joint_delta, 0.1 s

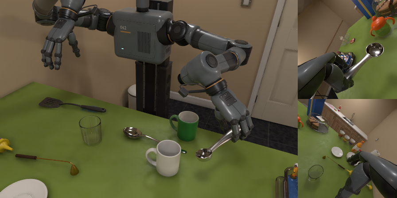R joints 90 52 -51 91 -111 94 -126, 576 -39 309, 0 0 -100, 100 0 0, 96, tips 17 -13 122, 29 106 124, 6 107 125, -18 107 121. L joints 34 82 -30 100 41 -96 68, 560 548 173, -17 25 -95, -60 -79 -10, 19, tips 18 -27 123, 25 -62 125, 6 -63 124, -14 -62 121. Torso joints 673. Camera 1158 544 628, -78 -35 -53, -42 91 2

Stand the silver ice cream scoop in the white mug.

L564491466504474463417485t503468487i498519493m500507497r500506498
